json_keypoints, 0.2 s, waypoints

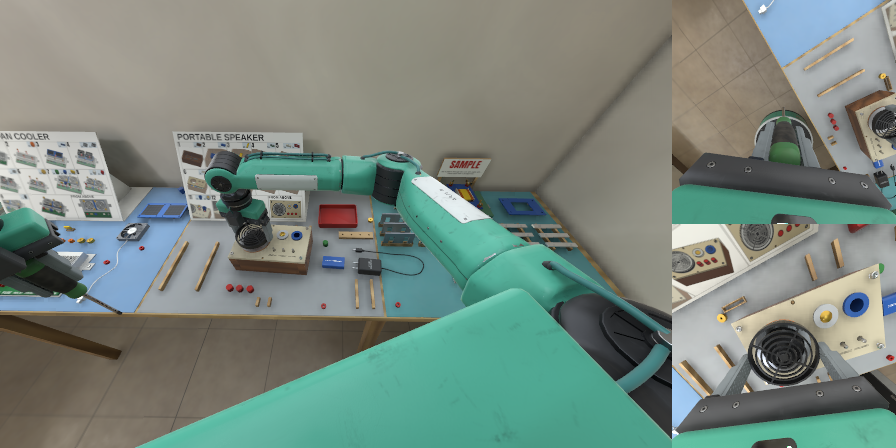R 592 60 111, 0 0 -100, -58 -81 0, 96. L 447 344 274, 3 2 -100, 47 -89 -1, 29. Base. Head -20 49. Camera 129 -25 614, 62 -23 -75, -34 -94 0
{"right": {"points": [592.2, 59.6, 231.1, 625.8, 106.8, 111.2, 558.5, 12.9, 111.1]}, "left": {"points": [443.4, 341.5, 393.8, 458.1, 322.7, 273.7, 435.4, 365.9, 274.1]}, "base": [0.0, 0.0, 0.000], "head": [-0.351, 0.849]}

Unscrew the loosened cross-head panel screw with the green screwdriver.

{"right": {"points": [592.5, 59.8, 225.6, 625.0, 105.6, 105.7, 559.8, 14.6, 105.6]}, "left": {"points": [443.3, 341.6, 394.1, 451.3, 335.5, 274.1, 442.0, 353.2, 274.3]}, "base": [0.0, -0.3, 0.000], "head": [-0.352, 0.849]}
